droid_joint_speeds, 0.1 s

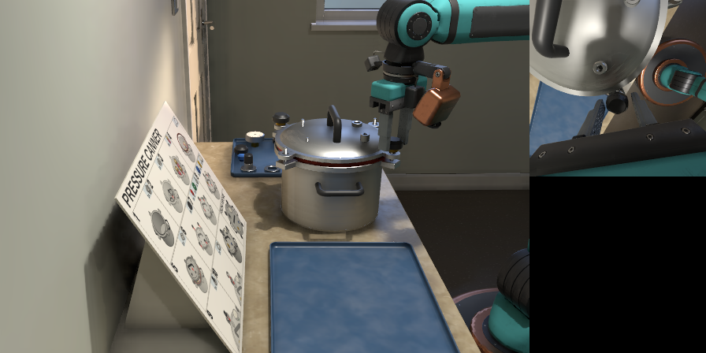R joints -12 -17 106 0 90 -114, 475 86 1050, 1 0 -100, -81 -59 0, 47. Camera 820 1115 1439, -9 -91 -40, -100 9 0

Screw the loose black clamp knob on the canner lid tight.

[-0.01, -0.01, 0.00, 0.00, -0.02, -0.99, 0.57]
